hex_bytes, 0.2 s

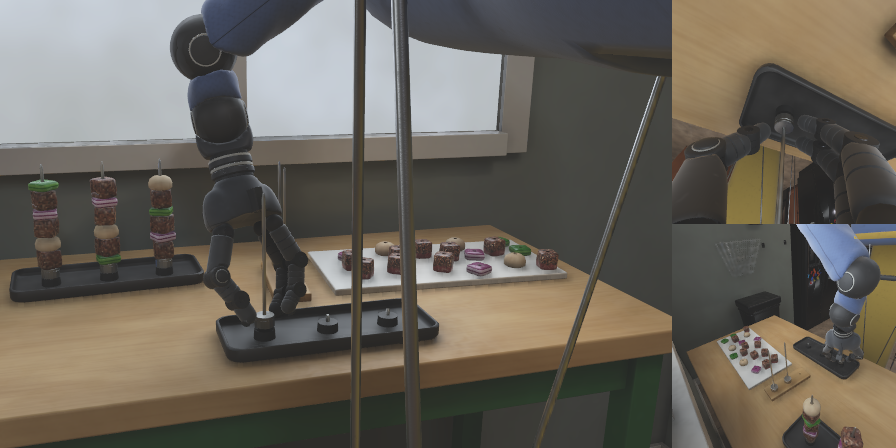R -90 360 912, 26 91 -32, 75 2 66, 34, tips 0 -29 177, 15 27 178, -15 27 178. Camera 414, 0 26 97, 100 -2 0

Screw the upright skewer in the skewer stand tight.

8127F18496338563DBCB68008138038007DC8008007E9800
